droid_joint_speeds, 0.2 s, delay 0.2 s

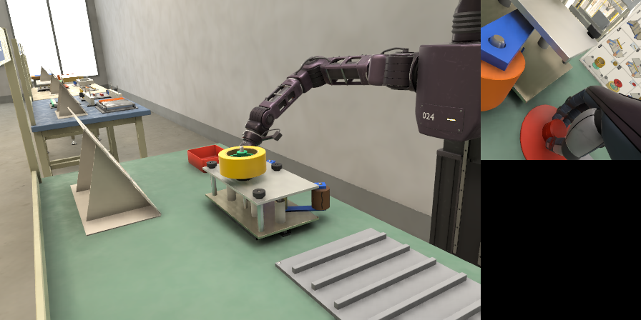R joints 96 83 -123 96 83 -26 6, 461 -411 20, 0 0 -100, 98 18 0, 20, tips 12 23 104, 19 55 105, 4 54 105, -9 36 47, -18 35 43. Torso joints 665. Base. Camera 968 615 445, -42 -86 -30, -89 46 -7

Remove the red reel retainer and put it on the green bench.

[0.10, 0.07, 0.09, 0.08, 0.02, -0.19, -0.03, 0.64, -0.001, -0.024, 0.002, -0.002, 0.022, 0.001, -0.003, 0.024, 0.002, 0.000, 0.000, 0.000, 0.000, 0.000, 0.000, 0.000, 0.000, 0.000, 0.00]
